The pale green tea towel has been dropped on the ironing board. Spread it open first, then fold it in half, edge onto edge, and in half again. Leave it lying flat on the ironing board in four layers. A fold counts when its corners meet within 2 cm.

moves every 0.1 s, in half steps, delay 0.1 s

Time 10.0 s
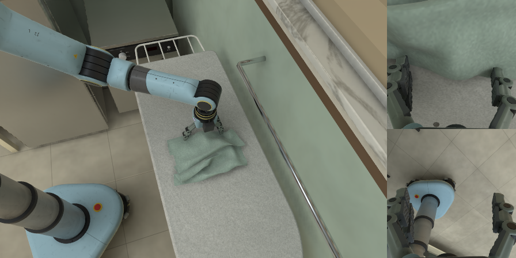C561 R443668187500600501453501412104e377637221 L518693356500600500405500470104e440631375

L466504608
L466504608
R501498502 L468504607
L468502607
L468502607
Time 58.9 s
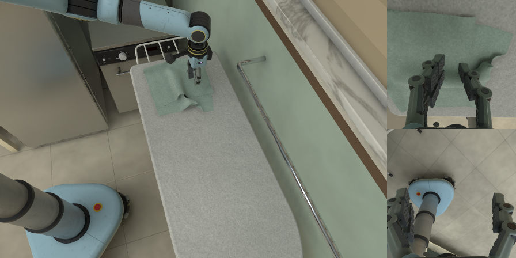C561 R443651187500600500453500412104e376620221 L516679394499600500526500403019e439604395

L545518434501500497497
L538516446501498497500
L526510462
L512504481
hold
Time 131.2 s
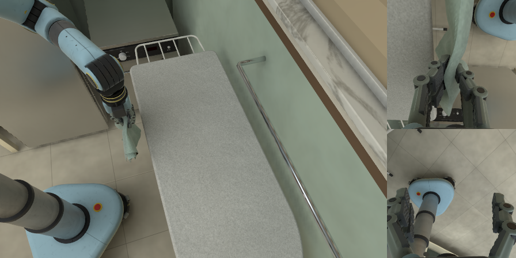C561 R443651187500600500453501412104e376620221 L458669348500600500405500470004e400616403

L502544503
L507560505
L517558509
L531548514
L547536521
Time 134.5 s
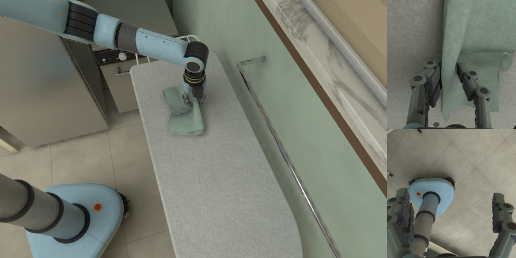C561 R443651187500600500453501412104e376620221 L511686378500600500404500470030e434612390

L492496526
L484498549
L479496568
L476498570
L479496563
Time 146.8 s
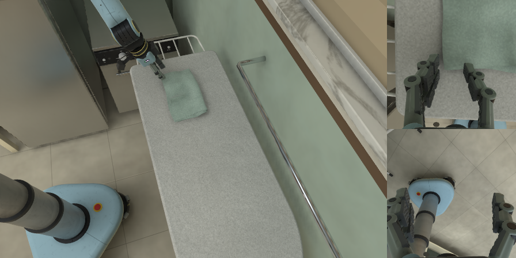C561 R443651187500600500453501412104e376620221 L480684412532594511531501405034e419567429

L504504511490500534500
L501508509490500534500
L500510507489500532500
L499512505490502531500
L499520503493502520500
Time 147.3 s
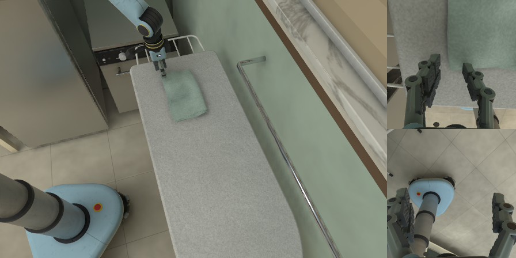C561 R443651187500600500453501412104e376620221 L481686414504600502530501405034e417580426

L497528499
L497528502
L498520501502500499489
L501510495
L503504489500500500478
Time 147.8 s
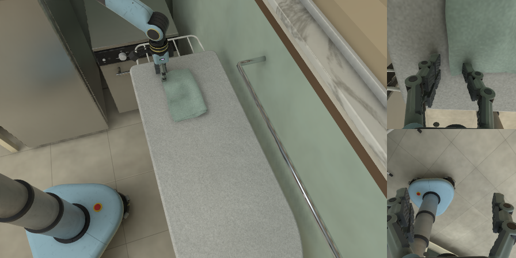C561 R443651187500600500453501412104e376620221 L481691413500600500529500404026e415590422

L503500489
L503498489500500500493
L504498486502500499494
L504498486
L503498489
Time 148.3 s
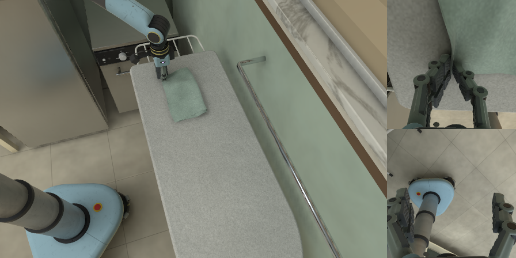C561 R443651187500600500453501412104e376620221 L482691410500600501529501404003e415592421

hold
hold
hold
L503484498
L509468495
L517460493
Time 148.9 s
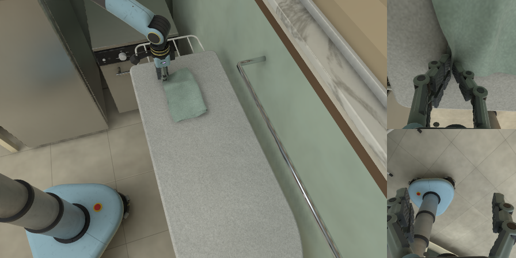C561 R443651187500600500453501412104e376620221 L483688409500600501529501404003e416589422

L518464492
L523466489
L525468488
L528472488
L523478489
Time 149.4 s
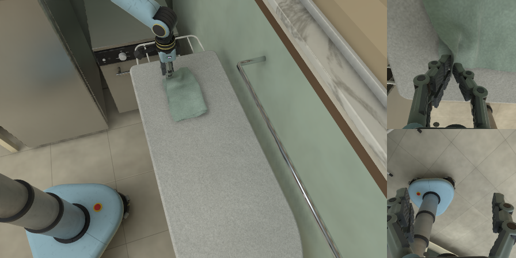C561 R443651187500600500453501412104e376620221 L489680406500600501529501404003e420585422

L513486495
hold
hold
hold
hold
L512510505500508500500
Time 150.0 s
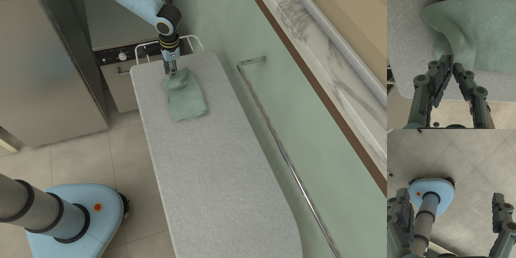C561 R443651187500600500453501412104e376620221 L491678406500600501529501404003e421585422

L522520510500516500500
L527526510498526501500
L524524509500532500500
L521522508502536499500
L518524508502534499500
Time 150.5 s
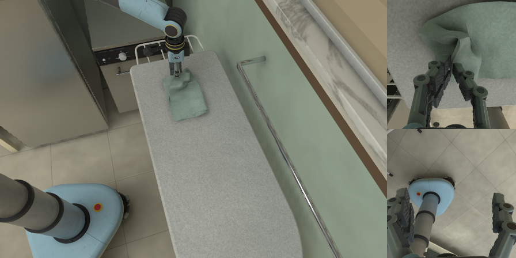C561 R443651187500600500453501412104e376620221 L496683407500600500510500401003e423596414

L516526507500528500500
L516528507500520500500
L509518504502510499500
hold
hold
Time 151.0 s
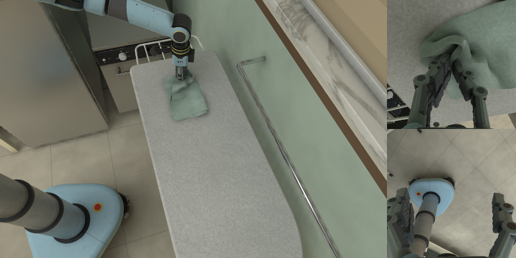C561 R444651187500600500453501412104e376620221 L500689409500600500492500400003e426601409

hold
L500500500
L502500503500500500516
L502500511
L501498513500500500525
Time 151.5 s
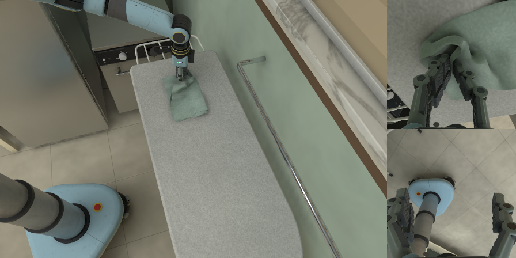C561 R443651187500600500453501412104e376620221 L500689409500600500492500400012e426601409

L499494514
L500482512500500500505
L498466508
L489458504500496500504
L473460502500488500500
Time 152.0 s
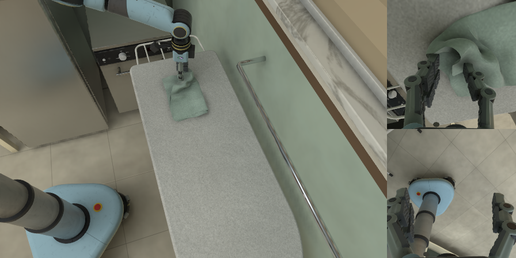C561 R443651187500600501453501412104e376620221 L500684412500600500492500400038e425596413

L461472500500478500500
L457488497497472499503
L457500497497468499500
L460504498498468501500
L460502498498470501500
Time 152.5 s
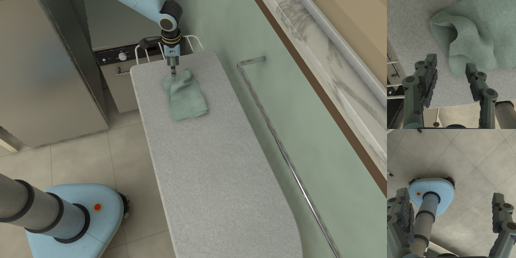C561 R443651187500600501453501412104e376620221 L490680412501600501514501401043e420583423

L460502498498474501500
L468502498500482500500
L484502500
hold
L500500500498500501500
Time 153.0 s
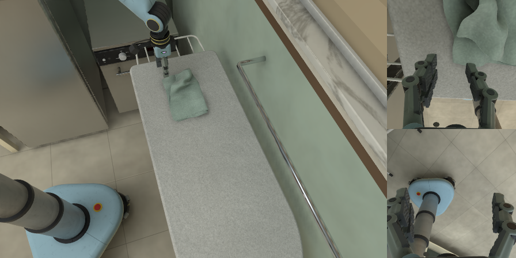C561 R443651187500600500453501412104e376620221 L483681412500600501530501404043e420577426

hold
hold
L498514501499500498489
L497528502495500499481
L498536501486500496500
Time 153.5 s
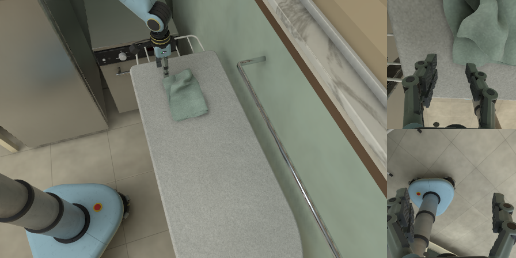C561 R443651187500600501453501412104e376620221 L483683412500600499530499404037e418581425

L500534500480500493500
L500528500482500492500
L497524499487500494500
L500516500494500497500
L499512498497500499493
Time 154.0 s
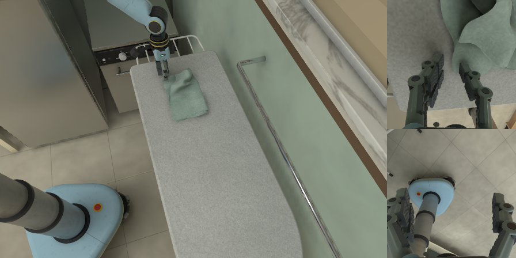C561 R443651187500600500453501412104e376620221 L483691412505599485529485406024e415588423

L501504497
L501502495500500500489
L502500492
L502500492500500500489
L503498489
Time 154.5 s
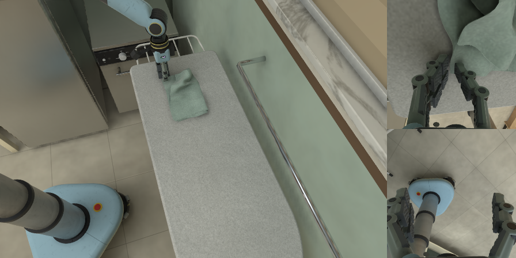C561 R443651187500600500453501412104e376620221 L483692411505599485529484406008e415590422

L503498489
hold
L501498497
L500498500
hold
hold
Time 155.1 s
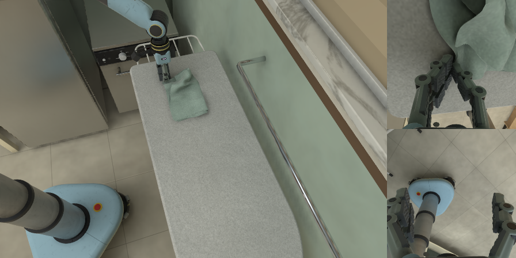C561 R443651187500600500453501412104e376620221 L484692409505599485529484406000e415590422

L500488500506500503516
L500478500512500505538
L502480499516500504500
L502494499516500504500
L503508498
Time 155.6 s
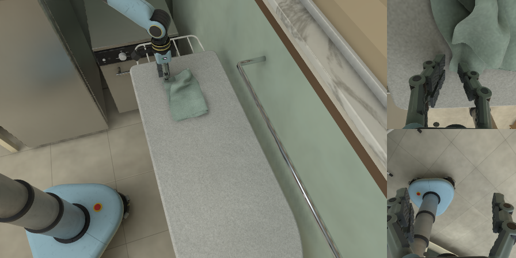C561 R443651187500600500453501412104e376620221 L484689409502600495529495405034e416589422

L502518499
L498520501
L498516501
L499510498
hold
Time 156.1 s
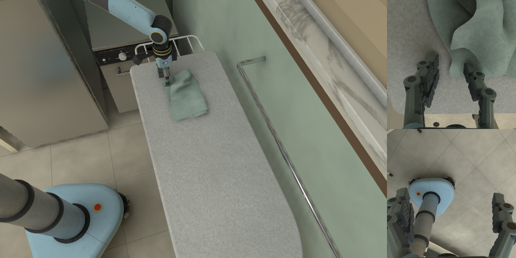C561 R443651187500600500453501412104e376620221 L484692409501600496529496404038e416594419

hold
hold
hold
L500504500501500502491
L501504497501500502482
L500504496
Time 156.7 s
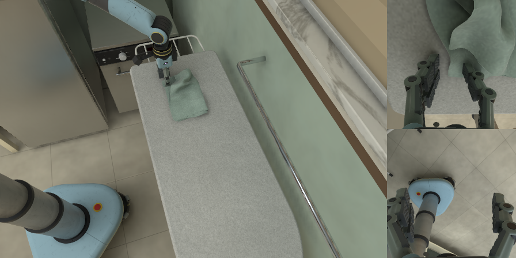C561 R443651186500600501453501412104e376620221 L485692408501600496529496404028e416594419

L499504498502498499483
L499504498
L501504497500500500492
L501504495500500500494
L501504495
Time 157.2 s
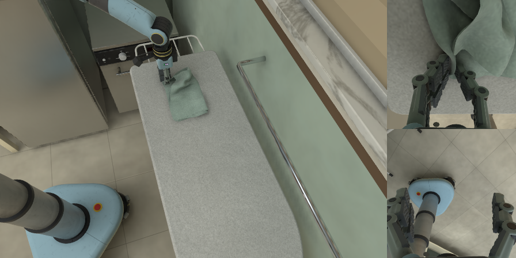C561 R443651187501600500453501412104e376620221 L485692407501600496530496405005e416594419

L500504496
hold
L500502496
hold
hold
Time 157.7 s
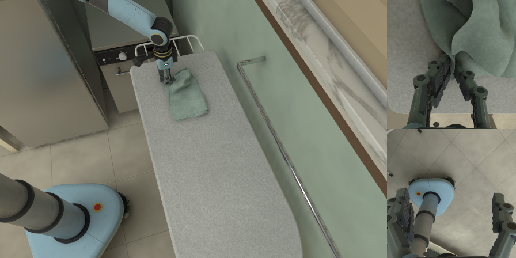C561 R443651187500600500453501412104e376620221 L485692407501600497530496405004e416594419

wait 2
L502488496500500500500
L506472494503500501500
L511460491
L512458488504500502500
L514460485504500502500
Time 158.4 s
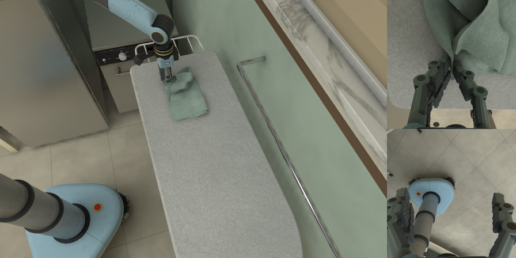C561 R443651187500600500453501412104e376620221 L486686406501600498530498405004e418589421

L518464483
L519470482
L518476483
L509486488
L504494495
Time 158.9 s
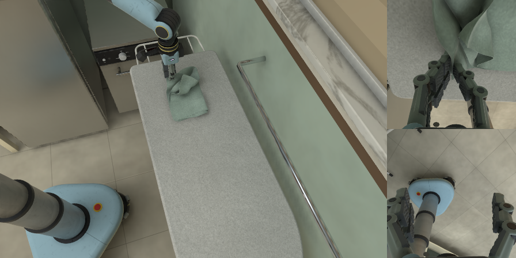C561 R443651187500600500453501412104e376620221 L491678401500600500530500405004e421588421

hold
hold
hold
hold
L488508507
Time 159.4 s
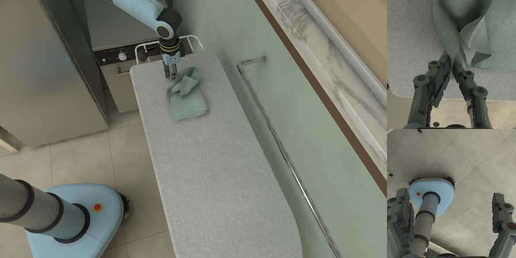C561 R443651187500600500453501412104e376620221 L491678401500600500530500405004e421588421

L478518513
L472528516
L476530514
L479530512
L482528508
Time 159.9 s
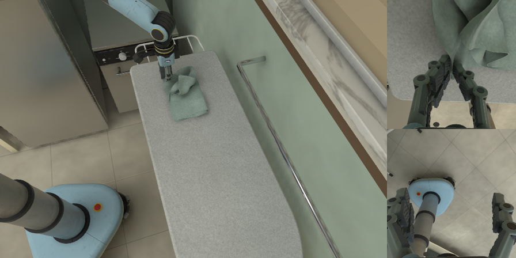C561 R443651187500600501453501412104e376620221 L486685405500600500530500405004e418589421

L489518504
hold
hold
hold
hold
L498498508502500499516
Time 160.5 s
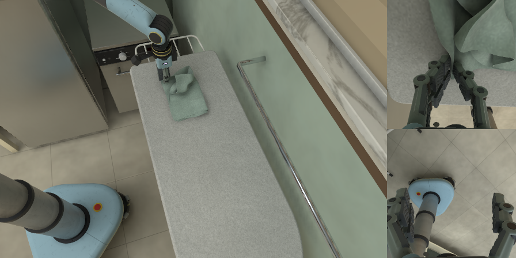C561 R443651187500600500453501412104e376620221 L484687405500600500530500405004e417590421

L495498515502500499534
L494498517
L494494517500500500529
L493484520
L493472520
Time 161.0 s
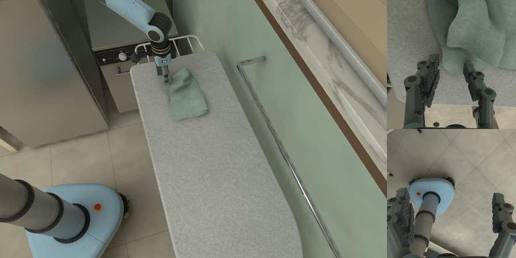C561 R443651187500600501453501412104e376620221 L483686409500600501530501405046e417585423

L495460519
L496454514
L499466505
hold
L500498500498500501500
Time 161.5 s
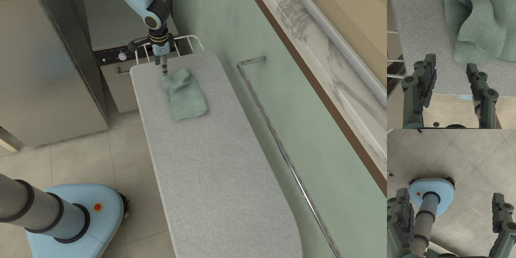C561 R443651187500600501453501412104e376620221 L482678412500600501530501405046e423569427

hold
hold
L500518507500500500492
L498538513
L495552512497500499500
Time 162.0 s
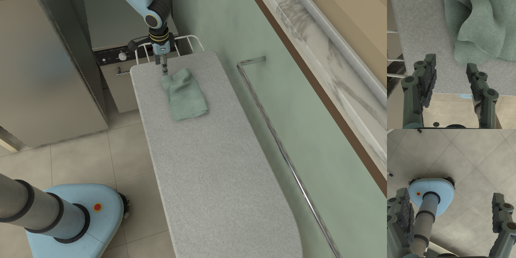C561 R443651186500600501453501412104e376620221 L482680413500600500530500405040e420576426

L498552508495500499500
L498544504496500498500
L499534498498500497500
L497522499499500498500
L498514501
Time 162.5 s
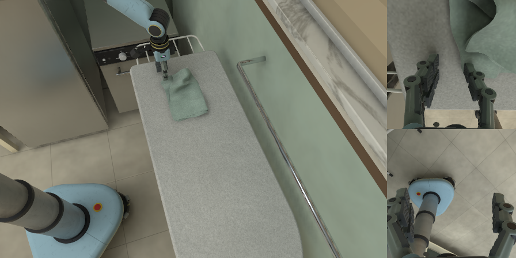C561 R443651187500600501453501412104e376620221 L482691414501600496530496405038e415590422

L498506501
L499502498
L502502492
L506502483
L507502473
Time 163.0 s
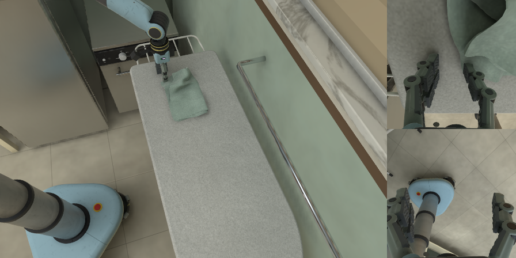C561 R443651187500600500453501412104e376620221 L482692413501600496530496405037e415591421

L509502467
L509502467
L509502472
L506502483
hold
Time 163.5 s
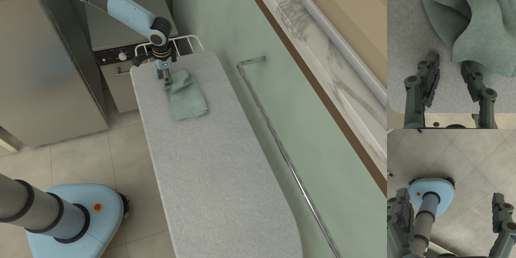C561 R443651187500600500453501412104e376620221 L484692407501600497529497404036e416595418

hold
hold
L497502506
L494502517
L491502528
L488502535
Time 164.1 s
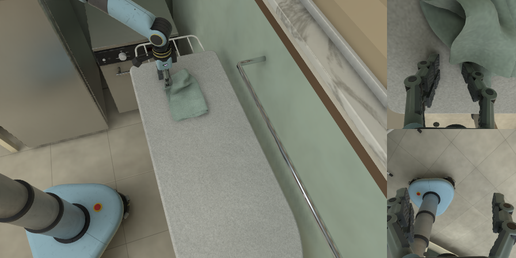C561 R443651186500600501453501412104e376620221 L484692408501600496530496405038e415593420

L488502535
L490502531
L493502520
hold
hold
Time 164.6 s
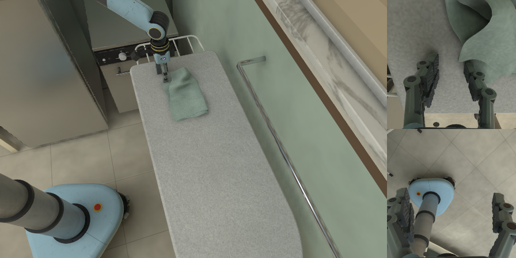C561 R443651187500600501453501412104e376620221 L482692414501600496530495405038e415590421

hold
L499490503
L500478500503500501518
L503468494
L506468487504500502538
L510478485505500501500
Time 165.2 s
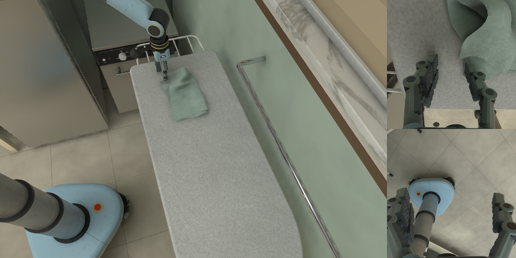C561 R443651187500600500453501412104e376620221 L482688414501600497530497405051e417585424

L513492483505500501500
L508510486505500501500
L504522491504500502500
L500526496503500501500
L499524498
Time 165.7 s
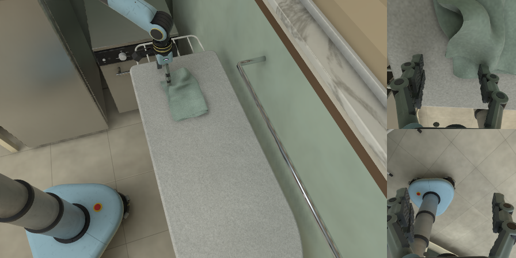C561 R443651187500600500453501412104e376620221 L485689410499600501530502405076e417592420

L498518501
L498514501
hold
L498508501501500502500
hold
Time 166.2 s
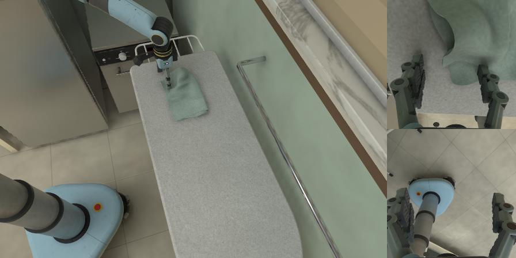C561 R443651186501600501453501412104e376620221 L485692410500600501530501404076e416595418

hold
L495494503
L489484502
L481484499
L476492498
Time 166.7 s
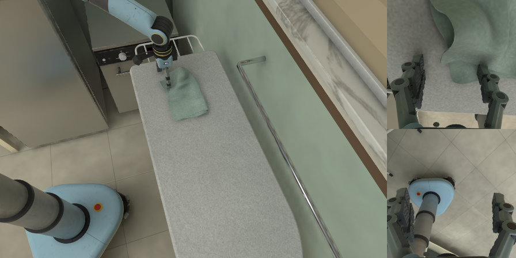C561 R444651187500600500453501412104e376620221 L483690410499600502530502405076e416591421

L485502502
L497508506
L504514507
L505516504
L503510501
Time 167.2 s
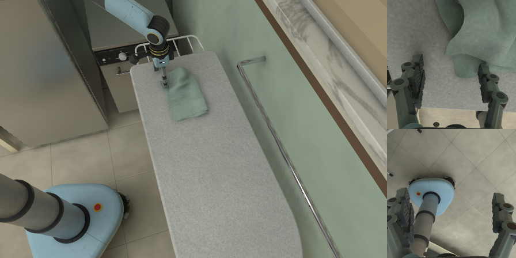C561 R443651187500600500453501412104e376620221 L481692411499600502530502405076e415593420

hold
hold
hold
hold
L501502497
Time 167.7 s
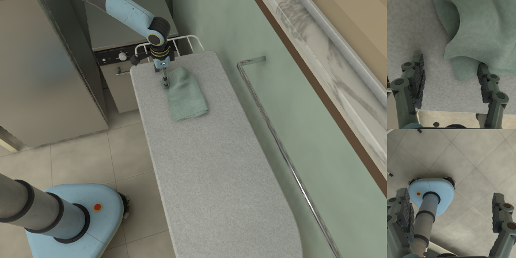C561 R443651187500600501453501412104e376620221 L482692410499600501529501404075e415593420

L504502491
L506502483
L507502477
L507500473
L508500470
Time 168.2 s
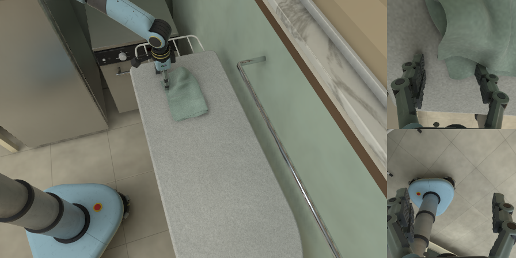C561 R443651187500600500453501412104e376620221 L483693407499600502530502405074e415596418

L509500472
L508502474
L506500483
hold
hold
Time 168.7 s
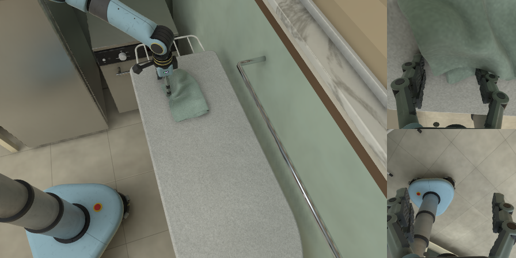C561 R443651187500600500453501412104e376620221 L485692401499600502530502405075e415599415

hold
hold
hold
L496490500
L492478502
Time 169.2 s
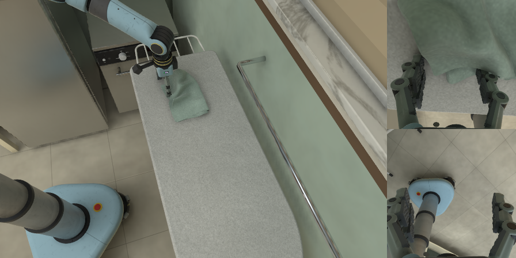C561 R443651187500600500453501412104e376620221 L485692401499600502530502405075e415598416

L481468511
L473470521
L472478535
L480490544
L492506542
